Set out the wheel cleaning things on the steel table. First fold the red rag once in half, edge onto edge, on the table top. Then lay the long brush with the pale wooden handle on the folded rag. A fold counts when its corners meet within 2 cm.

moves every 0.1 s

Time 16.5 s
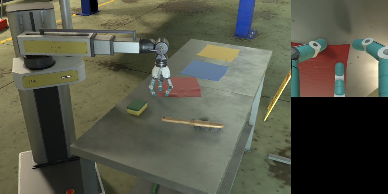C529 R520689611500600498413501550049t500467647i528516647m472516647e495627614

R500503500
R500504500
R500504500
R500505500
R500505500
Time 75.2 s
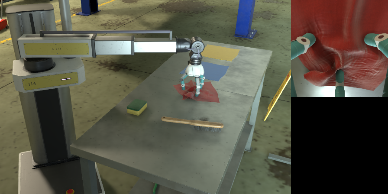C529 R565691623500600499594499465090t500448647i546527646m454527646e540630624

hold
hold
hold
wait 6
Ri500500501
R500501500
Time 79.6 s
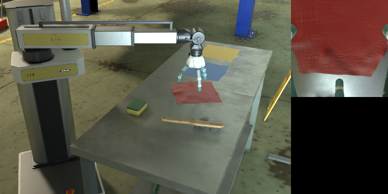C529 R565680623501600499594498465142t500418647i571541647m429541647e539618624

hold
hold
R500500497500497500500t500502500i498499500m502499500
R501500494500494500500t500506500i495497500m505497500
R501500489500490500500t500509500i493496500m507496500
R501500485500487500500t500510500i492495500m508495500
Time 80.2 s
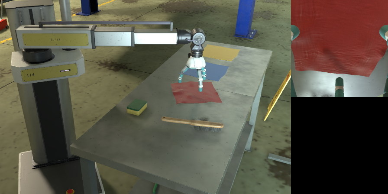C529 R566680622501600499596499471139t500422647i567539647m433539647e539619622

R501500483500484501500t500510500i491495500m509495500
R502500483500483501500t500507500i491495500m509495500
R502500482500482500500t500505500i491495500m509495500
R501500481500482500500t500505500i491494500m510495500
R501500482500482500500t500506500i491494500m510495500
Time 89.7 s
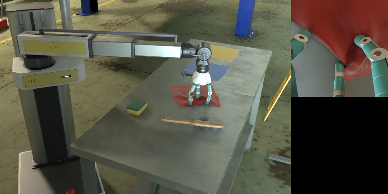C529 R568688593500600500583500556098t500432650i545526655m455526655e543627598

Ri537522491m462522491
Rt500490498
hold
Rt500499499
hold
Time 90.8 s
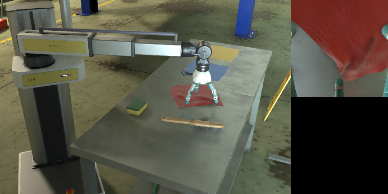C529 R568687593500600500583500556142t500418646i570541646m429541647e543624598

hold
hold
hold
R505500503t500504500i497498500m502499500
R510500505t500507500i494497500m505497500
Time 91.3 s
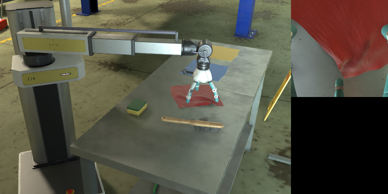C529 R570685594500600500583500556142t500420647i568539647m430540647e544623598

R513500506500499500500t500510500i492495500m508496500
R511500505t500510500i491495500m509495500
R506500503t500508500i496497500m503498500
Rt500500499i497498500m503498500
Rt500499500m503498500
Rt500501500
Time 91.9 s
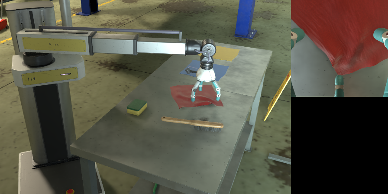C529 R573685596500600500582500557122t500430646i559534647m440535647e548623600

R500500500t500502501i496498501
R500502500t500509501i487493501m511494501
R500507500t500501500i499500500m500500499e500508500
R500513500t500505500i495497500m507496500e500513500
R500513500t500497499i507504499m495503499e500513500
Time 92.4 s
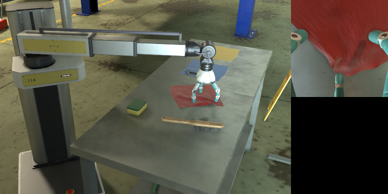C529 R573688596500600500582500557110t500435647i553531647m446531647e548626600

R500507500e500508500
hold
hold
hold
R499500500
hold
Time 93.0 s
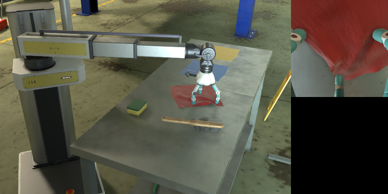C529 R573690596500600500582500557118t500433646i558534647m442533647e548628600

R500501500
R500503500
R500504500
R500504500
R500504500
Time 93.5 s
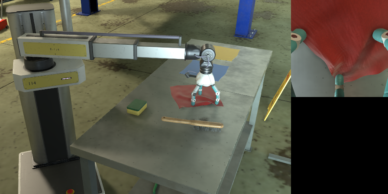C529 R573691596500600500582500557118t500433646i558534647m442533646e548629600

R500504500
R500500500e500499500
R501499500
Rt500500501i500499501m501499501
Ri499499501
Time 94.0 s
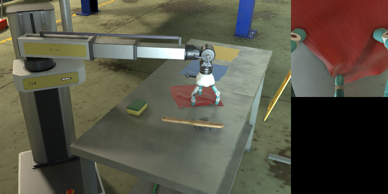C529 R573691596500600500582500557119t500433646i559534646m441534646e548630600

hold
R500500500
hold
Ri499499500
Rt500501500
Rt500499500i501500500m500500501
Rt500495500i504502500m496502501
Rt500490499i509504500m492504500
Rt500487499i512507500m488507500
Rt500487498i513507498m488507498
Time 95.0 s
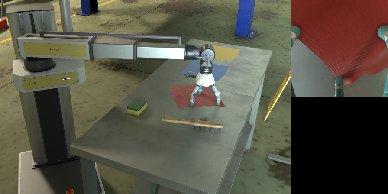C529 R573691596500600500582500557140t500421646i567539647m432539647e548630600

Rt500492499i512506497m489506497
Rt500499501i508504498
Ri499500500
Rt500503501i495498502m502499501
Ri494497502m504498502
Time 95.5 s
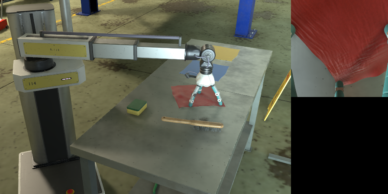C529 R573691596500600500582500557142t500417646i573542646m424544645e548630600

Rt500502501m505498502
Rt500502501m503498501
hold
Rm501499500
hold
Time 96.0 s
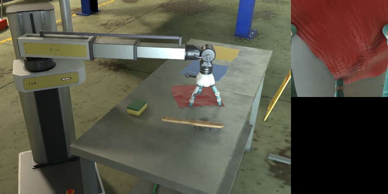C529 R573691596500600500582500557142t500418647i571541647m428541646e548630600

R500498500i499500500m501499501
R500493500e499493500
R500486500e499487500
R500484500t500499500e499485500
R500489500i501500500m500501500e499489500
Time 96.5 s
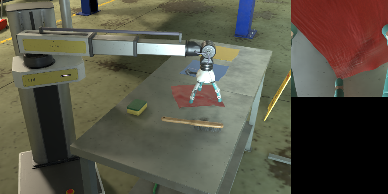C529 R573686596500600500582500557142t500419647i570541647m429540647e548625600

hold
hold
hold
R499500499500503500500t500504500i496498500m503498500
R499500499500506500500t500507500i493496500m506496500
R498500498500511500500t500510500i491495500m509495500
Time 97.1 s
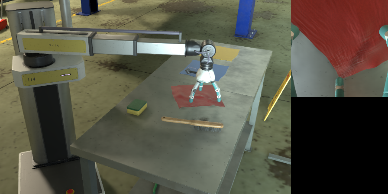C529 R573686596500600500585500553140t500422647i567539647m432539647e548624600

R498500497500515500500t500510499i491495499m509495499
R498500497500517500500t500508499i491495499m509495499
R498500497500518500500t500506500i491495500m508495500
R498500497500518500500t500506500i491495500m508495500
R497500497500519499500t500506500i491495500m509494500
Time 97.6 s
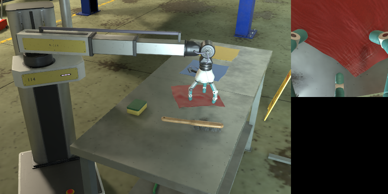C529 R572686594500600500598500522107t500436647i552530647m447531647e547624598

R497500497500519498500t500507500i490494500m510494500
R497500497501518497500t500507500i490494500m510494500
R497500497501517495500t500508500i490494500m510495500
R497499497502517494500t500508500i490494500m510494500
R497498498502517493500t500508500i490494500m510494500
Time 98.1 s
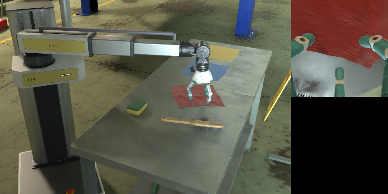C529 R571686593508600501599492488077t500448647i537521647m462522647e541624597

R497498497502517492500t500508500i490494500m510494500
R497497497503516491500t500509500i490494500m510494500
R497497497504516491500t500510500i489494500m510494500
R497496497504516491500t500511500i495498500m505497500
R497495497504515491500t500511500i496498500m505497500
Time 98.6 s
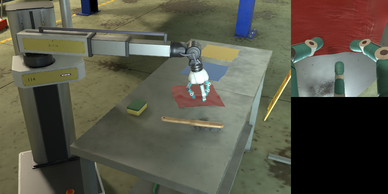C529 R570684591525597501588478459047t500463647i524514647m475515647e531624595

R497495497505515490500t500511500i497498500m504498500
R497494498506515491500i499499500m501499500
R497494498506516492500t500507498i489493496m511494496
R497493497506516492500t500501500i499500500m501500500
R497494497507516493500t500501500i500500501m501500500
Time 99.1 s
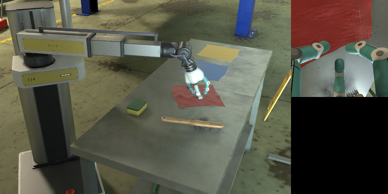C529 R569681590540592502569472433031t500473646i519511646m481511646e520624594

R497495497508515494500t500507498i494497497m506496497
R498496497507514496500t500502500i502501500m498501500
R498497498506512498500m497502501
R498498498504509499500
R499499499503506500500
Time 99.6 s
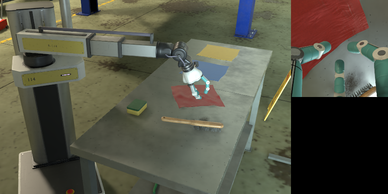C529 R568679589545589503551477417033t500475646i521512646m479512646e515624593

hold
R500500500
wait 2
R500503500
R500509500e500510500
R500517500e500517500
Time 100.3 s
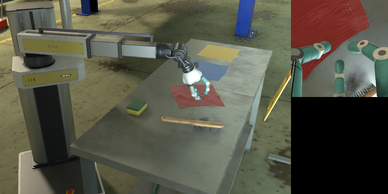C529 R568681589545589503550477416034t500475646i521512646m478513646e515626592

R500521500e499521500
R500519500e499519500
R500511500e499512500
hold
hold
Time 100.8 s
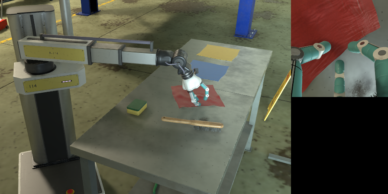C529 R568688589545589503550477416034t500475646i521512646m478513646e515633592

hold
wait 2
R499501500
hold
R500502500
R500503500
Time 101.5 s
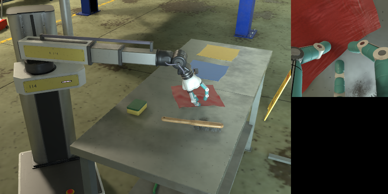C529 R568688589545589503550477416034t500475646i521512646m478513646e515634592

R500504500
R500504500
R500504500
R500505500
R500499499e500499500
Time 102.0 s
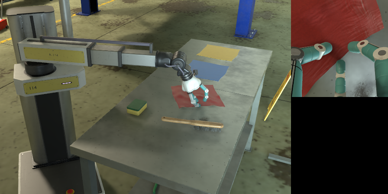C529 R567690589545589503550478416032t500477645i521512646m480514646e515636593

Rt500497502i501500501m497498501
R501498499t500496502
Rt500497502
hold
hold
R501501500m500501500
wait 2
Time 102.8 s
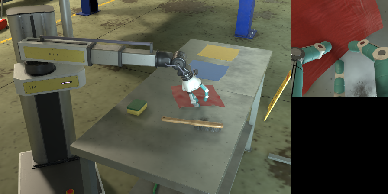C529 R567690589545589503550478416034t500476646i522513647m478513646e515635592

hold
R501501499t500502500i497498499m502499500
Rt500505500i495497500m504497500
hold
R501501500t500504500i496498500m503497500
R500501500500500501500t500504500i495497499m504497500
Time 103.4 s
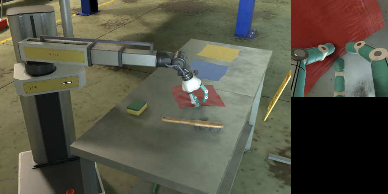C529 R568690589545589503550478416023t500481646i518510647m483510646e515635592

Rt500504501i495497500
Rt500503501i496498500m503497501
Rt500504500i496498500m503497500
R501501500t500505500i495498500m504497500
Ri496498500m504497500
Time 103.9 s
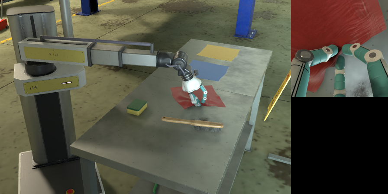C529 R568691589544590503550478416009t500489646i511506647m488508647e516635592

R501500500500500501500t500504500i495497500m504497500
Rt500504500i495497500m504497500
Rt500505500i495497500m504496500
Rt500505500i494496499m505496500
Rt500506499i493496498m505496499
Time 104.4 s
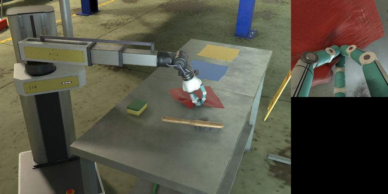C529 R568690589543590503550479416001t500492648i506504648m492506648e516635592

Rt500503499i496497498m503497498
Rt500514492i483489488m517489489
Rt500525484i470482475m529481476
Rt500531477i463478463m537477465
R500500500
hold
R500499500
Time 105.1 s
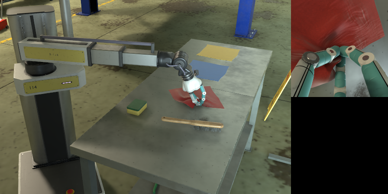C529 R568691589543590503550479416000t500494647i505504648m493506648e516635592

R500496500
R500493500t500527481i468481470m532479471e499493501
R500493500t500522487i474484479m526483480e499494501
Rt500516491i480488486m519487487
hold
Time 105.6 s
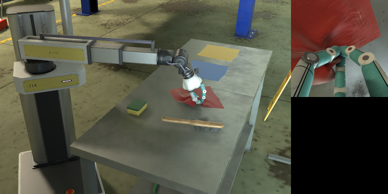C529 R568688589543590503550479416000t500493648i505504648m492506648e516633592

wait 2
Rt500512493i485491489m515489489
Rt500498497i499499495m502497495
Rt500485499i513507499m489504499
Rt500482500i517510500m486506500
Rt500484500i516510501m485508501
